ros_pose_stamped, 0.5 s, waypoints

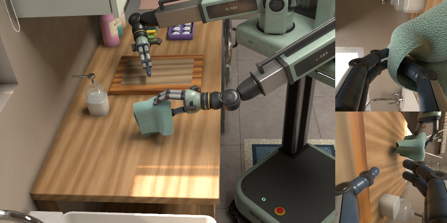R 512 -436 109, 43 80 -41, 27 32 91, 40, tips 0 -29 145, 12 28 147, -12 28 147. L 653 -176 152, 68 -73 -8, -5 6 -100, 4, tips 0 13 146, 12 -8 148, -12 -8 148. Camera 1302 800 1051, -45 -64 -62, -77 63 -9
right_pose: {position: {x: 0.5123, y: -0.4362, z: 0.1089}, orientation: {x: 0.238, y: 0.806, z: 0.531, w: 0.109}}
right_gripper: {position: 0.0402}
right_thumb: {thumb_x: 0.0000, thumb_y: -0.0294, thumb_z: 0.1454}
right_index: {index_x: 0.0115, index_y: 0.0279, index_z: 0.1471}
right_middle: {middle_x: -0.0115, middle_y: 0.0278, middle_z: 0.1466}
left_pose: {position: {x: 0.6528, y: -0.1765, z: 0.1518}, orientation: {x: -0.270, y: 0.684, z: -0.630, w: 0.250}}
left_gripper: {position: 0.0039}
left_thumb: {thumb_x: 0.0000, thumb_y: 0.0129, thumb_z: 0.1465}
left_index: {index_x: 0.0115, index_y: -0.0083, index_z: 0.1483}
left_middle: {middle_x: -0.0115, middle_y: -0.0080, middle_z: 0.1480}

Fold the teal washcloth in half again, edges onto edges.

right_gripper: {position: 0.0404}
right_index: {index_x: 0.0115, index_y: 0.0285, index_z: 0.1469}
right_middle: {middle_x: -0.0115, middle_y: 0.0277, middle_z: 0.1468}
left_pose: {position: {x: 0.6243, y: -0.2022, z: 0.1304}, orientation: {x: -0.273, y: 0.688, z: -0.626, w: 0.246}}
left_gripper: {position: 0.0000}
left_thumb: {thumb_x: 0.0000, thumb_y: 0.0003, thumb_z: 0.1412}
left_index: {index_x: 0.0115, index_y: 0.0026, index_z: 0.1439}
left_middle: {middle_x: -0.0115, middle_y: 0.0017, middle_z: 0.1442}
